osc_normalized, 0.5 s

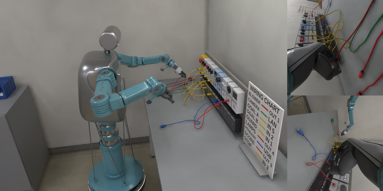R 441 -341 229, 67 1 -74, -1 100 0, 15, tips 17 26 106, 17 68 108, 6 43 74. L 648 297 97, 64 21 -74, -31 95 0, 2, tips 18 -34 106, 18 -58 108, 6 -45 62. Base. Camera 221 -1659 921, 4 90 -44, 99 -8 -9

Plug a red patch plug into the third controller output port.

[0.000, 0.000, 0.000, 0.000, 0.000, 0.000, 0.69, 0.000, 0.000, 0.000, 0.000, 0.000, 0.000, 0.000, 0.000, 0.000, -0.370, -0.082, 0.416, 0.000, 0.000, -0.254, 1.00, 0.000, -0.025, -0.013, 0.004, 0.026, -0.013, 0.000, 0.000, 0.000, 0.000, 0.000, 0.000]
